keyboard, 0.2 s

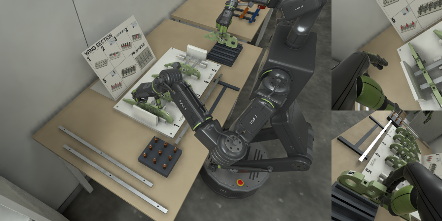R 347 728 1152, -3 100 -5, -51 -5 -86, 7, tips 15 37 124, 23 58 125, 7 58 125, -10 42 56, -22 41 51. L -73 701 600, -1 100 1, 90 1 -43, 94, tips 15 8 124, 24 -101 125, 7 -101 125, -10 -40 66, -21 -39 60. Base. Camera 884, 0 78 62, 100 0 0

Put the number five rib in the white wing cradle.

R> a14 r1 s5 x7 L> x1
